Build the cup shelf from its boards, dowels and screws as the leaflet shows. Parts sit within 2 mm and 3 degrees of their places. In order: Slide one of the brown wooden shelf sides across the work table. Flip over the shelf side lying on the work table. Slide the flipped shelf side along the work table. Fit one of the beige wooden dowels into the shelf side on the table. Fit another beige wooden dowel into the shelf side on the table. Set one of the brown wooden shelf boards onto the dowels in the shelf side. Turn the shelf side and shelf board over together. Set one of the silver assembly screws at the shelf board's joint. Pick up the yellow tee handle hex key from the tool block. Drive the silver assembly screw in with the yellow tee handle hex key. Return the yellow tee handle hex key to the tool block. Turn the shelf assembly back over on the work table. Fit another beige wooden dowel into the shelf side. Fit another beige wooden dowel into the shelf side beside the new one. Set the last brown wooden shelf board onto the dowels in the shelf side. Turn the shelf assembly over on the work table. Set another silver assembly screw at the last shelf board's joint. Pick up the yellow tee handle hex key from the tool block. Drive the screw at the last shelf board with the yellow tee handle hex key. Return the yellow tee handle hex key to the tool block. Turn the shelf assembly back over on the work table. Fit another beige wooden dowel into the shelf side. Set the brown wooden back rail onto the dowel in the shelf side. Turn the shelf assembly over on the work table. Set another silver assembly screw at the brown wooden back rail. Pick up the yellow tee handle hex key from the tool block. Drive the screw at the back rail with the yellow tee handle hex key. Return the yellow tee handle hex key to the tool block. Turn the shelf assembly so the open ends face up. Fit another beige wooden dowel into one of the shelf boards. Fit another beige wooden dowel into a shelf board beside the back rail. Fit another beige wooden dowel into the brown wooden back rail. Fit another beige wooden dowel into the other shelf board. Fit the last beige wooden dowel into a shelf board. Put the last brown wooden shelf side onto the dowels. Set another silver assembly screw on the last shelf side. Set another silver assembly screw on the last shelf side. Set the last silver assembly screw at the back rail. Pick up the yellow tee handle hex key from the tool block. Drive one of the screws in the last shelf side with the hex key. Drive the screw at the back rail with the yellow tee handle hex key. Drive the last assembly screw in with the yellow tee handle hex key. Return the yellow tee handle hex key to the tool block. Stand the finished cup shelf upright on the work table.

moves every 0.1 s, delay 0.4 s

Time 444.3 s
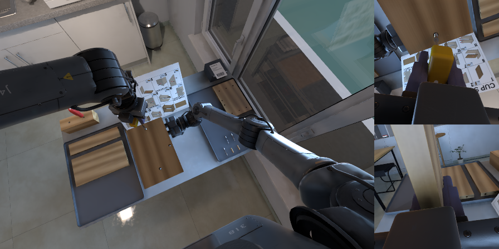C570 R463685300408498460460500592020e563627286 L461631300497600500402497517026e423523248

L500511497500518500500
L499511497499518500500
L499510497499519500500
L500510497499519500500
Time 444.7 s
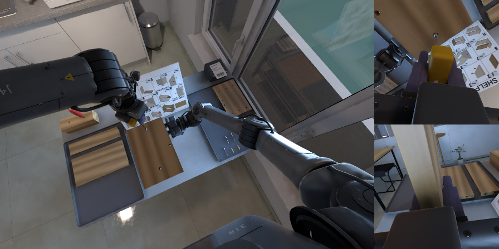C570 R463685300408498460460500592020e563627286 L461631300497600500409497542026e424522248

L500510497499518500500
L500510496500518500500
L500511496500518500500
L501511497499518501500
